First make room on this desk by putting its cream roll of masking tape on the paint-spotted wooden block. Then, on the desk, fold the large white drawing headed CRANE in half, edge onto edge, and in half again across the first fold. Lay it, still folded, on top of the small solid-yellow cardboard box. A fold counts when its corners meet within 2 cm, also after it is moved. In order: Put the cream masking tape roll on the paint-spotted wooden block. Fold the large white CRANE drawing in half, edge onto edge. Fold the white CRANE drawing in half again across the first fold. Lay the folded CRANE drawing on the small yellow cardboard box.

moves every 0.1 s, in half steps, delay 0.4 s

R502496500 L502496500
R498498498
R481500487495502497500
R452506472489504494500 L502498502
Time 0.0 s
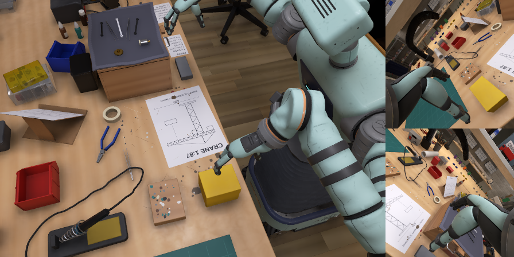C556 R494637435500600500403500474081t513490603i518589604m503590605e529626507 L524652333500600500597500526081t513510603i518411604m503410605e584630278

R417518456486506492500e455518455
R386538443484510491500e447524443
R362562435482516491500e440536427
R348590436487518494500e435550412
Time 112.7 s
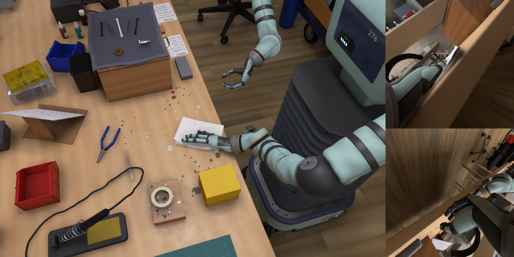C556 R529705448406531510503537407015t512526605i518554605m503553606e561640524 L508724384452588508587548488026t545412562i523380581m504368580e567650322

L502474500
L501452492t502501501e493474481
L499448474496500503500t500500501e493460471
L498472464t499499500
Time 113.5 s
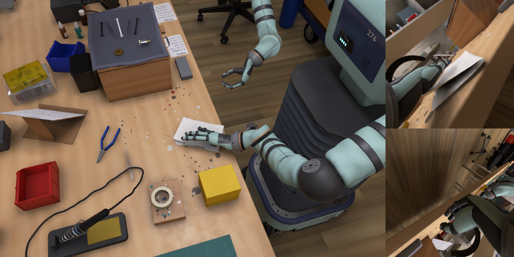C556 R529705448406531510503537407015t512526605i518554605m503553606e561640525 L507716379451587506586549487025t548413563i523380581m504371586e566644317

L504514499
L500500500
hold
hold
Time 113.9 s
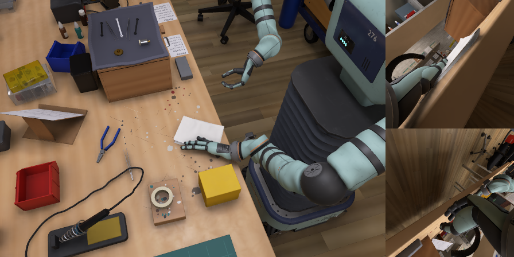C556 R529705448406531510503537407015t512526605i518554605m503553606e561640524 L507723376452587505586549487025t547413562i523380581m504371586e568647317

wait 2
L502482500
L502464500502500498500
L504454499
L506454501502500498500e491470485
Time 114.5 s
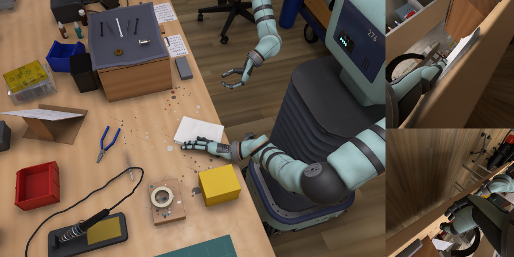C556 R529705448406531510503537407015t512526605i518554605m503553606e561640525 L507723376451587506586549487025t546413562i523380581m504371586e568648317

L514462510e493478493
L519472515
L514482512
hold
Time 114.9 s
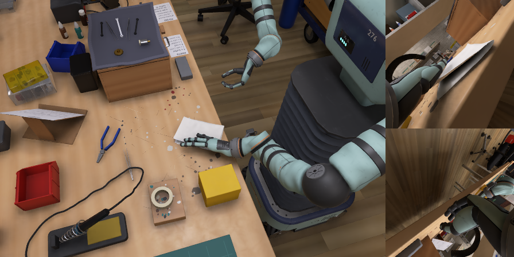C556 R529705448406531510503537407015t512526605i518554605m503553606e561640525 L507716376453588506587548487025t546413562i523380581m504371586e567642314

hold
hold
L502484500498502490500
L500470500495504483500
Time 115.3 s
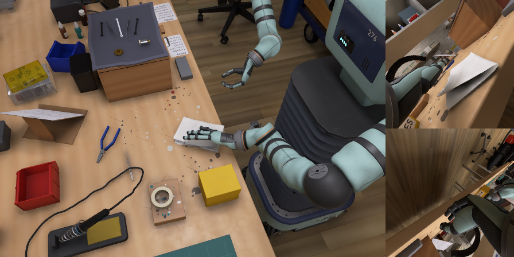C556 R529705448406531510503537407015t512526605i518554605m503553606e561640525 L510711379453588506587547487025t546413562i523380581m504371586e567641313

L497460505492504477500
L496456511489506474500e468424516
L496460523489508472500e463420531
L496468533488508470500
